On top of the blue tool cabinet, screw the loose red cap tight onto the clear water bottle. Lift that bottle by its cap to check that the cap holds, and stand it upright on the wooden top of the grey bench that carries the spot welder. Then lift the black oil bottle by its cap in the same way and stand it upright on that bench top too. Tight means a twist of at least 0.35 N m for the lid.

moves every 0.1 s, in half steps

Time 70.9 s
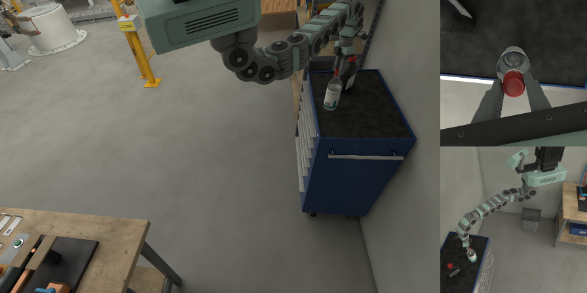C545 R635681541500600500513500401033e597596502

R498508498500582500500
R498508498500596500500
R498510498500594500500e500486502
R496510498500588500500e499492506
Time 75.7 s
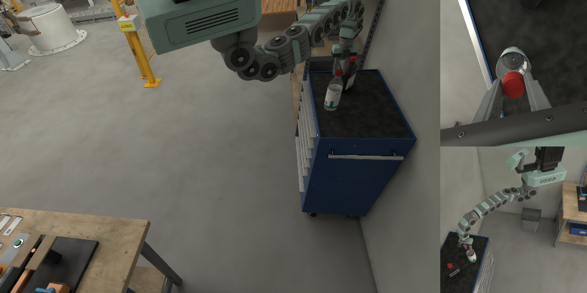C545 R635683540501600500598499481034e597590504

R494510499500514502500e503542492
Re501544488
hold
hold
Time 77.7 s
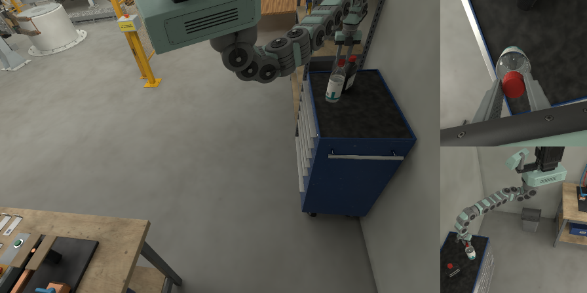C545 R635667540500600500597500477034e597585501

B494499492
B488498486
B484497481
B479497475
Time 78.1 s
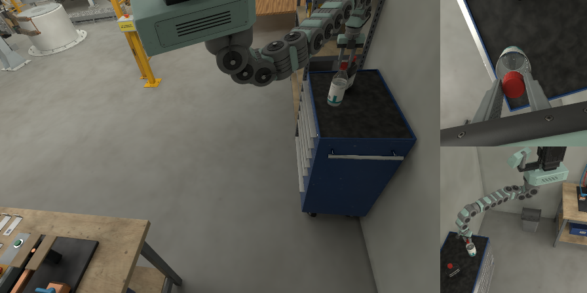C545 R635667529500600500596500473034e596585494

B475496469
R500498500498500500500 B471496464
B467496460
B463495455
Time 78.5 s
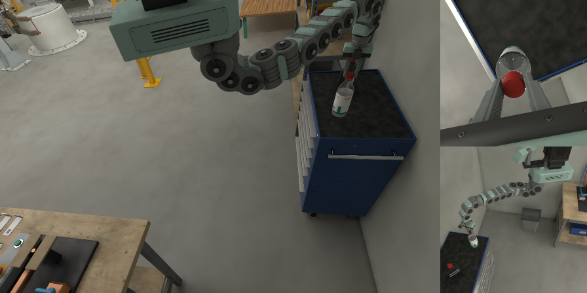C545 R633667503500600499592500461034e590585475

B459495450
B455495445
B452494441
B449494437
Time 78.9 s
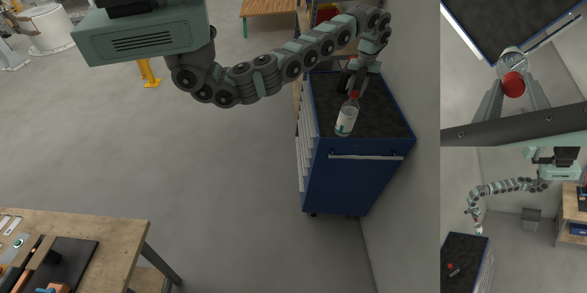C545 R624667465500600499584500446034e577585446

B446494434
B443494431
B440493428
B438493425
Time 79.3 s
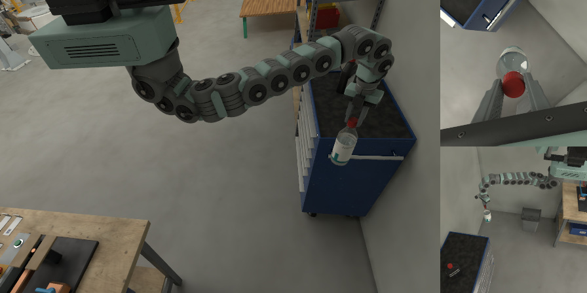C545 R603667421500600499570500429034e554585413

B436494422
B435494420
B434494419
B432494418
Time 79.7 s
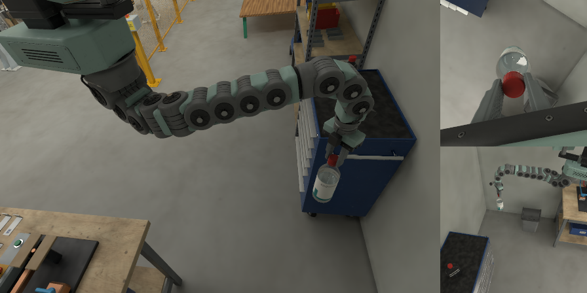C545 R569667377500600500550500414034e520585382

B431493417
B432493417
B432494417
B432494417
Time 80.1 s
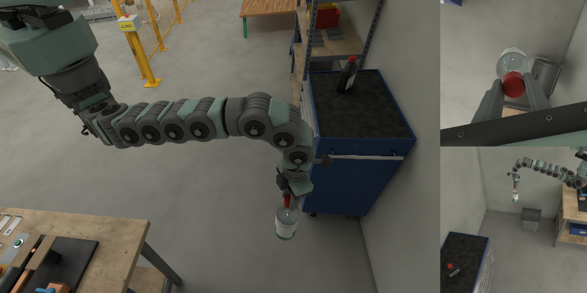C545 R523667343500600500527500404034e477585360

B432493417
B433493419
B435494421
R502496502 B437494422
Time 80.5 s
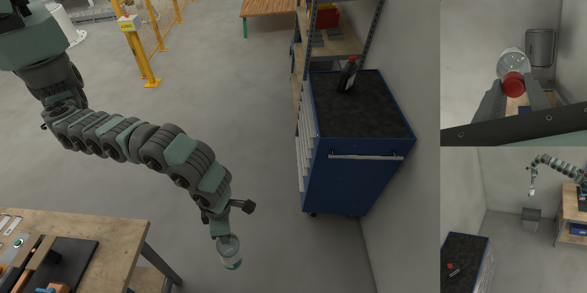C545 R471667321499600500502500400034e430585350

B438494424
B440494427
B443494430
B446494433
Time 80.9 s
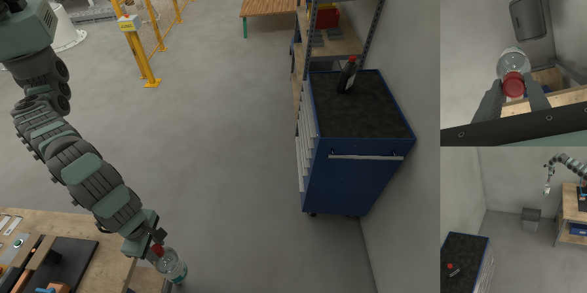C545 R422667314499600500479500402034e388585350

B448494437
B451494441
B455494445
B459494449
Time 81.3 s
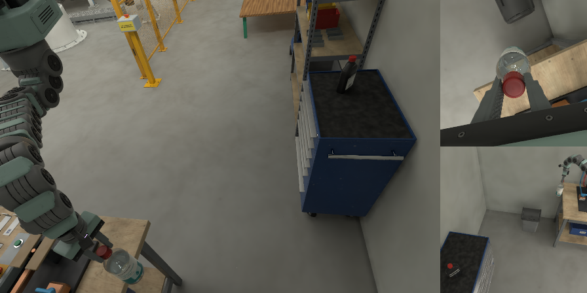C545 R382667316499600500462500408034e353585358

B462495454
B466496459
B471496464
B475496469
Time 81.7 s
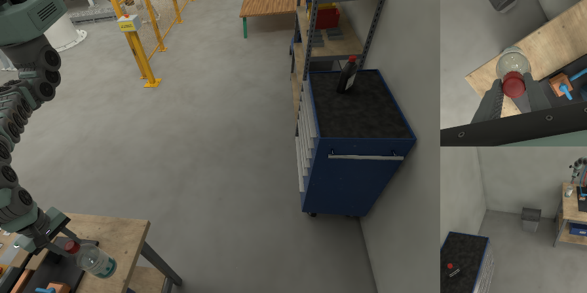C545 R355667322499600500451500413034e331585368

B479497474
B484498480
B488498486
B493498491
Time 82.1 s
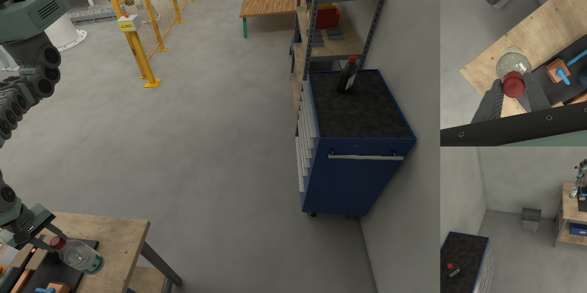C545 R343667325499600500446500416034e320585374

hold
hold
hold
hold
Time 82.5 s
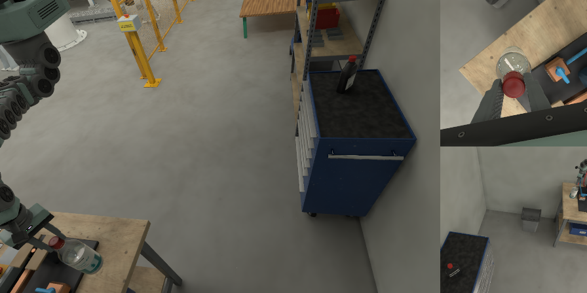C545 R342667325499600500446500416034e319585374

hold
hold
R496518500
R492542501
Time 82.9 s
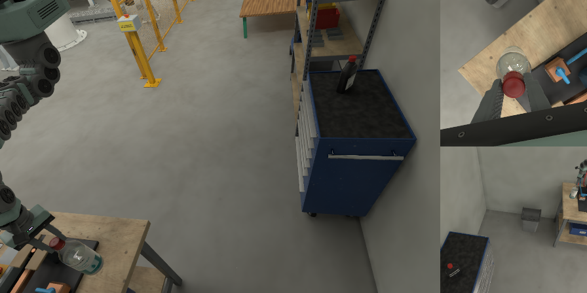C545 R342670325499600500446500416034e319586374

R488566505e488558501
R486576503
R486584503
R490580499
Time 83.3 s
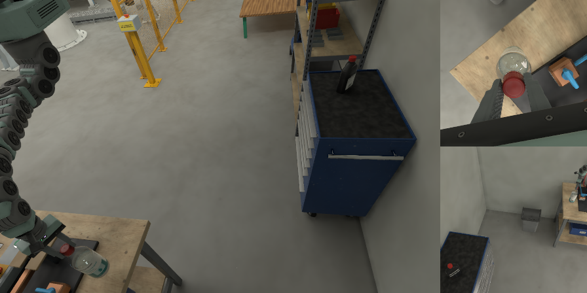C545 R339687326499600501446500416034e317598374

R496564500
R498546498
R498532496
R500522496
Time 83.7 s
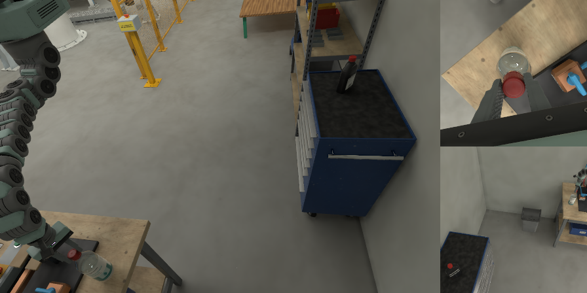C545 R338697326499600501446500416034e317605373

hold
R500504500
hold
hold
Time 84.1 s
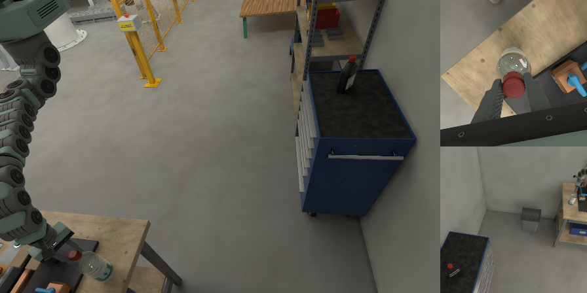C545 R339697326499600500446500416034e318606373

R500502500
R500504500500500500516
R500502500
hold
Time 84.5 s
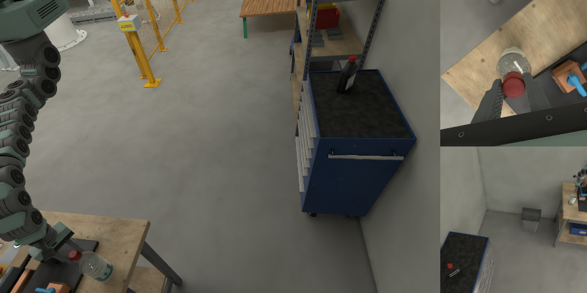C545 R339697326499600501446500416035e318606373

hold
hold
R500500500
R500496500500500500508
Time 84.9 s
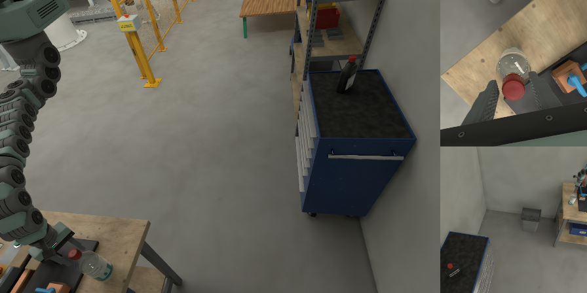C545 R339698326499600501446500416054e318606373

R500478500
R500454498498500498509
R509436491494502495500
R520430482491506489505
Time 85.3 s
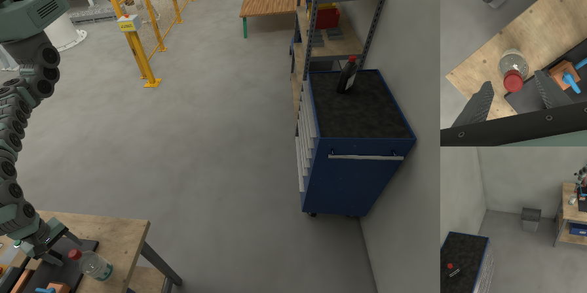C545 R340688325501600497445498417071e316600374

R537436469485508483500
R546448460480510476504
R556456457478512472500
R554458455479512470503e475526514
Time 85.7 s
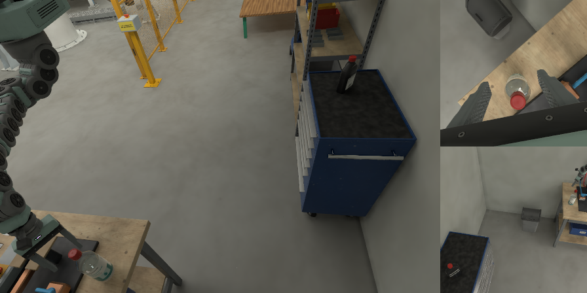C545 R350676316517597483438497422078e312597377

R556456453479512468500
R550458456479512470500
R541464463482510474500
R532476475488506481500
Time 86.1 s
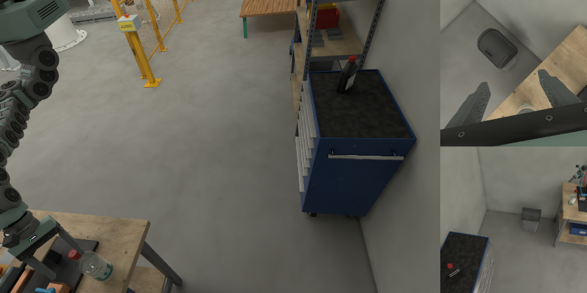C545 R360668308533589469432499427078e309602380

R515488485493504489500
R505496494496502496505
hold
hold
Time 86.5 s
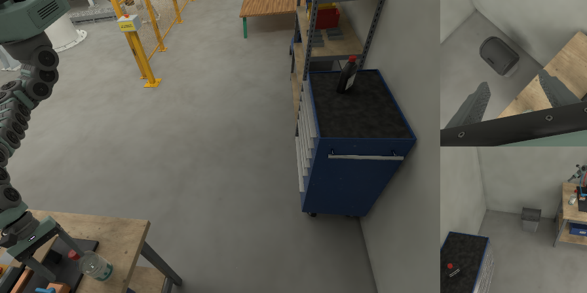C545 R361667307535587466431500428078e308603380

hold
hold
R502500500500500500497
hold
hold
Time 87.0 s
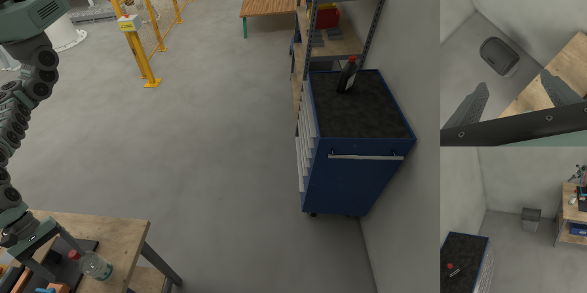C545 R361667307535587466431500428083e308603380

hold
hold
B501503503
B502509509
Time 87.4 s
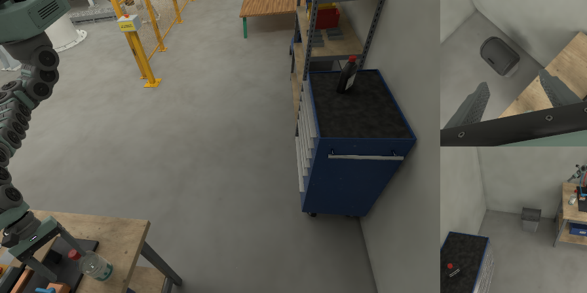C545 R363667307535587466431500427080e309603380

R502500500 B502515515
B503522521
B503528526
B504533532
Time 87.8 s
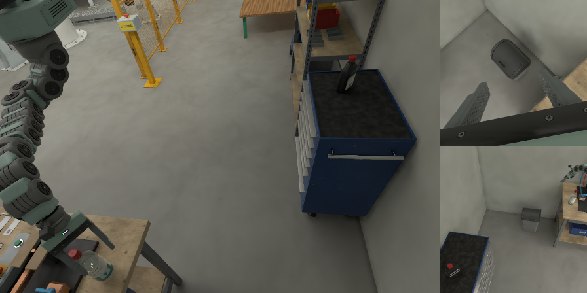C545 R388667311537587469437500423080e326603380

B505538537
B505544542
B505549547
B506553551
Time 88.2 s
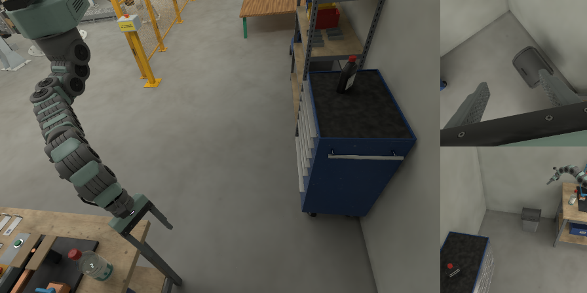C545 R435667324541587475448500415080e363603384

B506556555
B506560558
B506564561
B506566564
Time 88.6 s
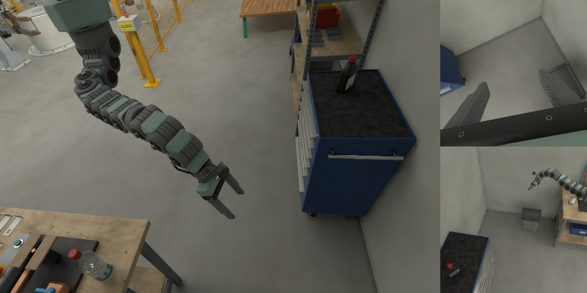C545 R496667351545587483465500406080e412603396

B506568566
B507569567
B507571568
B506571568
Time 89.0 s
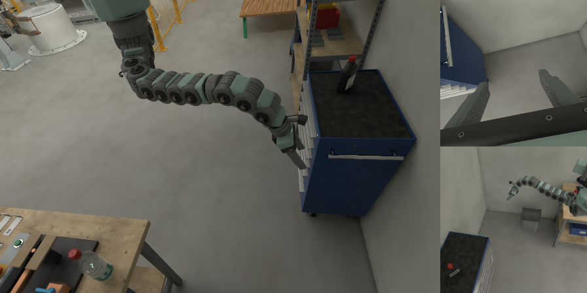C545 R557667395548587492485500401080e465603421

B506571568
B506570568
B507569567
B507567565
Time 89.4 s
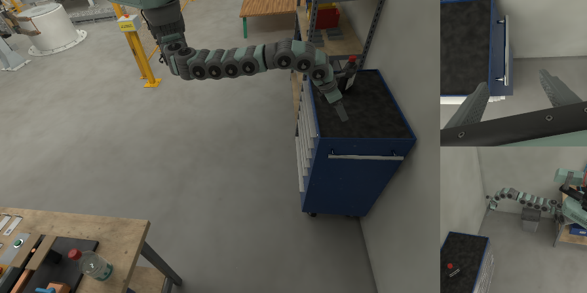C545 R607667451548587503506500400080e512603458

B506564562
B506561559
B506558556
B506555553
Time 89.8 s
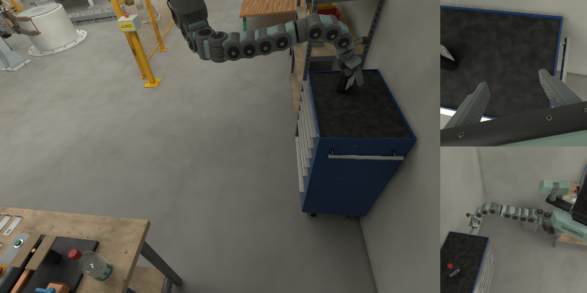C545 R640667507547587511524500403080e547603497

B505551549
B505546544
B505540539
B505535534
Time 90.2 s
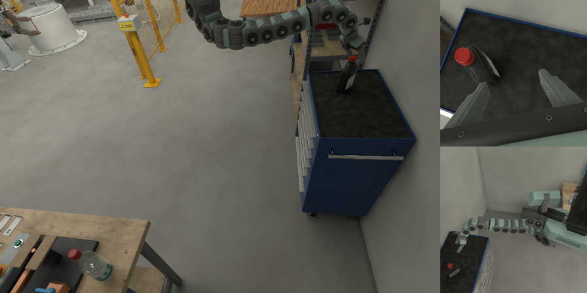C545 R658667551545587517536500407080e568603531

B504529529
B503524523
B502518517
B502512511
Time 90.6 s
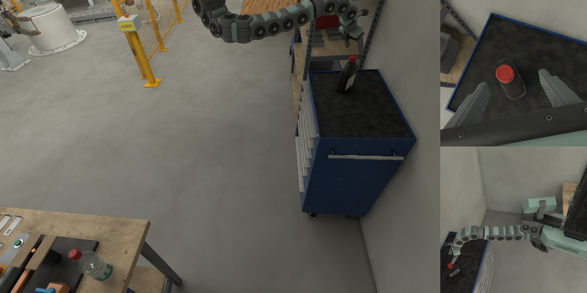C545 R665667574544587520542500409080e577603550

B501505506
hold
hold
hold
